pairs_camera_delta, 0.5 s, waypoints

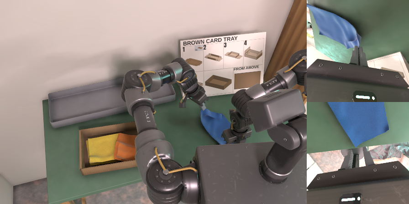R 340 189 1286, 1 62 79, 94 -28 21, 31. L 231 24 1397, 45 57 69, -56 -43 71, 2. Base. Camera 1203, -2 -61 -79

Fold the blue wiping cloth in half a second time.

R: position x=-2 y=+19 z=+0 rotation rx=+0.6 ry=-4.6 rz=-7.3 grip=+4 | L: position x=+0 y=+0 z=+0 rotation rx=-0.1 ry=+0.0 rz=+0.0 grip=-2
